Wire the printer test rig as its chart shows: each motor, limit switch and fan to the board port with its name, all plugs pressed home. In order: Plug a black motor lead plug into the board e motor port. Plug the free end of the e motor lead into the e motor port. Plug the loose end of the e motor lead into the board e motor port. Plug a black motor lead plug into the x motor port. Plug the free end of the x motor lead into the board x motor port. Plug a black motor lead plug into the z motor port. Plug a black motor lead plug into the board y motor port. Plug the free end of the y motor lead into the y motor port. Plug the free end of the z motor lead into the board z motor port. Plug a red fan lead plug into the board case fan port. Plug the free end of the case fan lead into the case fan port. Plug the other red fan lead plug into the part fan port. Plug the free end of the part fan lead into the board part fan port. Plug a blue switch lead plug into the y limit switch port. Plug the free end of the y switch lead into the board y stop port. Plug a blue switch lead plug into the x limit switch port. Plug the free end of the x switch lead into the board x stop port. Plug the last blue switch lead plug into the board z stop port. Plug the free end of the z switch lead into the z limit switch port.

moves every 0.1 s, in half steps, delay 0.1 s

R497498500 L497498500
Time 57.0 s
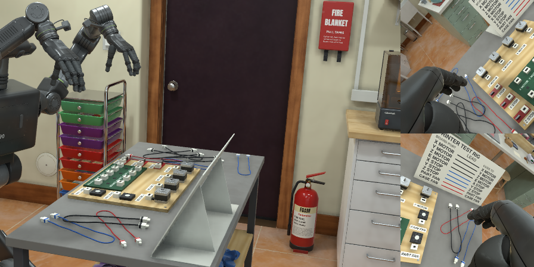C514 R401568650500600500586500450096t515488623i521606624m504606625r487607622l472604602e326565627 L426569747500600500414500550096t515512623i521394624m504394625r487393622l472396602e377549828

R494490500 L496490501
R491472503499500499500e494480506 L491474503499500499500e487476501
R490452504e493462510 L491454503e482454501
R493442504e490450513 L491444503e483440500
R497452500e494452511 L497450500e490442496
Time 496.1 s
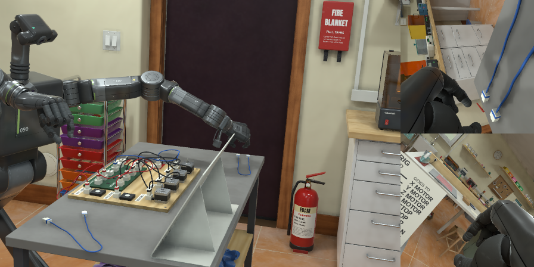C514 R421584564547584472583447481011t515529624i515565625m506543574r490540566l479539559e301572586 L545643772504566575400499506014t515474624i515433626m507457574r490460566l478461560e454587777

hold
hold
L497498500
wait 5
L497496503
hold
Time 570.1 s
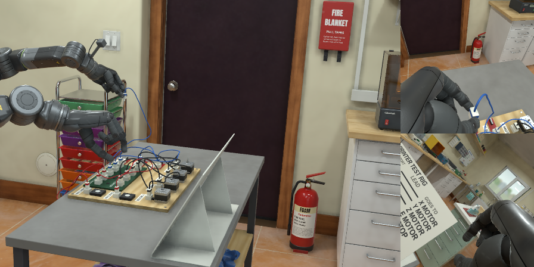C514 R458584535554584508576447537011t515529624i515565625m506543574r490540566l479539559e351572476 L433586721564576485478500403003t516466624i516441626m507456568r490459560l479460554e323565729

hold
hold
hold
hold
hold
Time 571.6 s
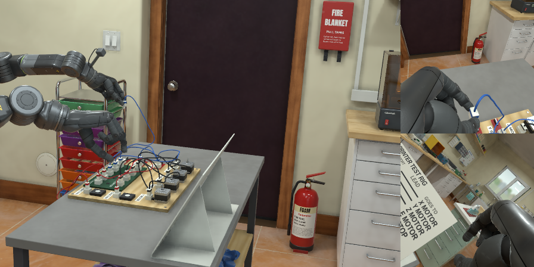C514 R458584535554584508576447537011t515529624i515565625m506543574r490540566l479539559e351572476 L432596725564575487478501402003t516466624i516441626m507456568r490458560l479460554e322569731

L493620521504498493500t499495499e488542514
L496624510503498494500e500536508
L499622501t501495499e510534504
L499612499501500499500
Re500500500 L497596497e514538503
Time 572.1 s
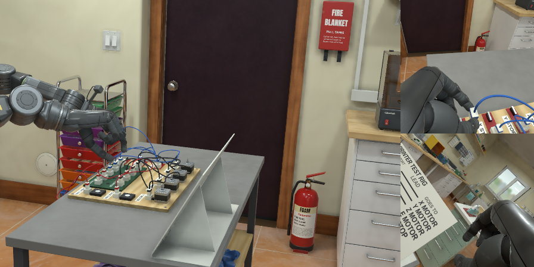C514 R458584535554584508576447537011t515529624i515565625m506543574r490540566l479539559e351572476 L432628729568573489480504402003t515467624i516441626m507456568r490459560l479460554e320580735

L496568499e511532500
L494540500e504522501
L497516500e503508500
hold
hold
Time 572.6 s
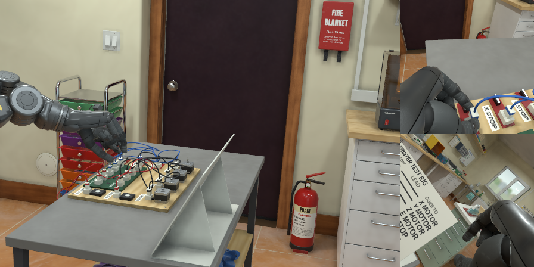C514 R458584535554584508576447537011t515529624i515565625m506543574r490540566l479539559e351572476 L431641729568573489480505402003t515467624i516441626m507456568r490459560l479460554e322587735

L497496500
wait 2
L496500499499496501500
L496504499
L497506497500496500500
L497506500
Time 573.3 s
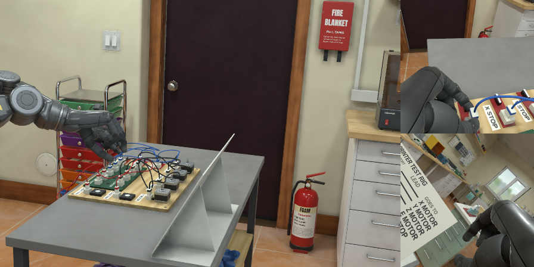C514 R458584535554584508576447537011t515529624i515565625m506543574r490540566l479539559e351572476 L431642729568573490481504402003t515467624i516441626m507456568r490459560l479460554e323587735

L497508500
L497508500
hold
Lt501494498
hold
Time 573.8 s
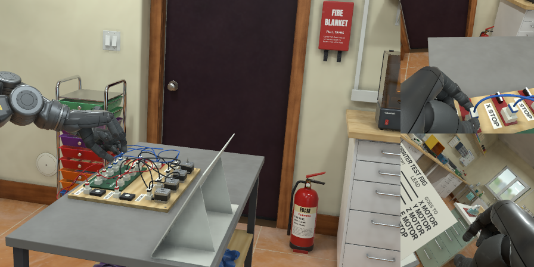C514 R458584535554584508576447537011t515529624i515565625m506543574r490540566l479539559e351572476 L431643729568573491482505402003t515467624i516441626m507456568r490459560l479460554e323588735

hold
L501502501496500510500t501492498i501508498m500500499r500500499
L503504503491500517500t501491497i501509497m500499498r500499498l500499499
L503506500493500513500m500500497r500499497l500499498
L500510500t501490497i502510497m500500497
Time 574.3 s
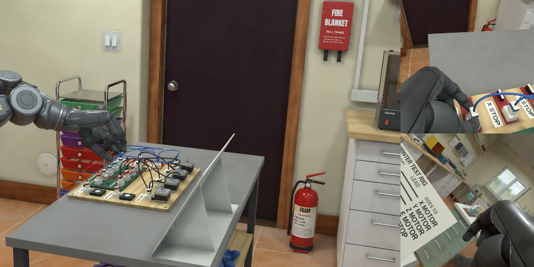C514 R457584535554584508576447537011t515529624i515565625m506543574r490540566l479539559e351572476 L431644729563577488482500402003t516466624i516441626m507456566r490458559l479459554e324587734

L500514500t501488497i502512496m500500497r499499498l500499498
L499516501t501487496i502514495
Lt500485495i502516494r500499499
Lt500484495i503517494r500500499
L499510499t500482494i503519493m500499500
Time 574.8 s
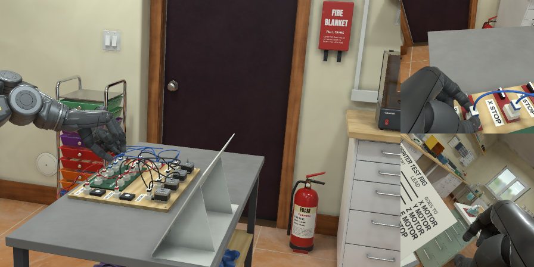C514 R457584535554584508576447537011t515529624i515565625m506543574r490540566l479539559e351572476 L431645729563577488482499402002t517465624i516441626m507456563r490457557l478458551e325587734

L499506499
L500502500
L500500500
hold
L499500499
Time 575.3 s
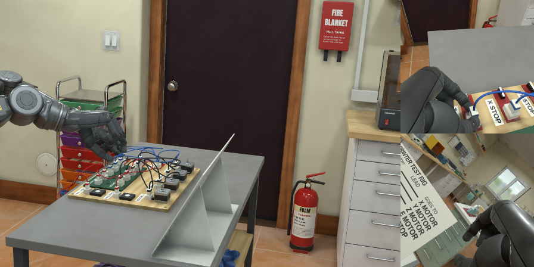C514 R457584535554584508576447537011t515529624i515565625m506543574r490540566l479539559e351572476 L431645729562577488482499402002t516465624i516441626m507455563r490457556l478458551e325587734

hold
hold
L499504499510504502500
L499510496516506502500
L499514496513504502500
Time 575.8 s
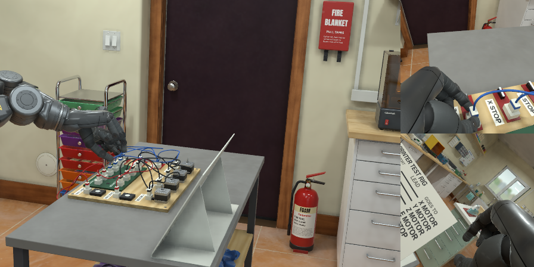C514 R458584535554584508576447537011t515529624i515565625m506543574r490540566l479539559e351572476 L431645729562578489481501402002t516465624i516441626m507455563r490457556l478458551e325587734

L497518497
hold
L499512501
L499508501t499483494
L499504501
L499500501
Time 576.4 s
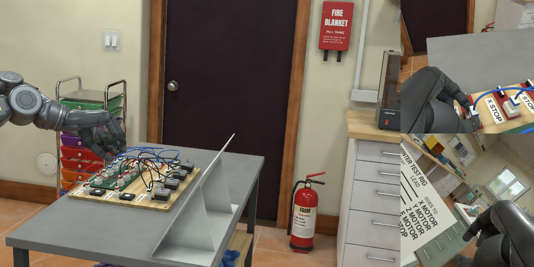C514 R457584535554584508576447537011t515529624i515565625m506543574r490540566l479539559e351572476 L431646729562578492479507402002t517465624i516441626m507455563r490457556l478458551e326587734

L499498501
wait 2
L497498500t500491497i502510497
L497496500t501500500i500500501
Lt500501500i500499500
L497492500t500502500i500499500
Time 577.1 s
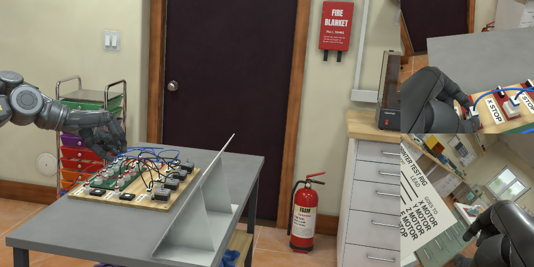C514 R458584535554584508576447537011t515529624i515565625m506543574r490540566l479539559e351572476 L431645729561579492479506402004t516466624i515439627m507455563r490457556l478458551e326587734

L490478498t500502500i500498499
L477456497t500502500i500498499
Re499500499 L462424495t499506500i499492499m500502503r500502503l500502502e455480511
L451396495i499494499m500500504r500503504l501502503e442478512
L446382491m499501507r500502506l501502506e439484512
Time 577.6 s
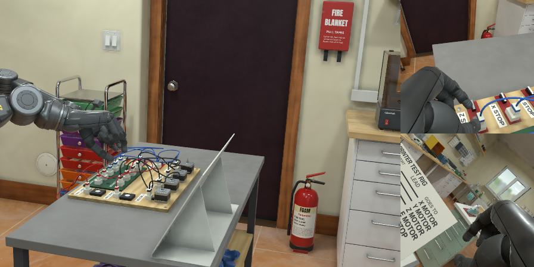C514 R458584535554584508576447537011t515529624i515565625m506543574r490540566l479539559e351572476 L426635728561579492480507402011t516471624i515434626m507456565r490458558l478459552e321585735

L446386491501502501500m499500504e445490509
L458396491515518504500i500501500l500501503
L468408490530534510500m500500502r500500502l500500502
L482430487541548516500r500500502l500500502
L496446482542554518500m500500502r500500502
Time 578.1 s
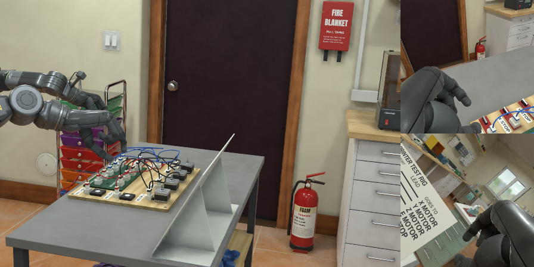C514 R457584535554584508576447537011t515529624i515565625m506543574r490540566l479539559e351572476 L415609726557582494464518408014t515473624i515432625m506456570r490460563l478461558e307583737

L507454476542556518500m500500502r500500502
L516452471541558519500m500500502
L522446462536558520500m500500502l500500501
L525440457534556520500m500500502r500500501e526458489
L526432450529554519500m500500502e531446484
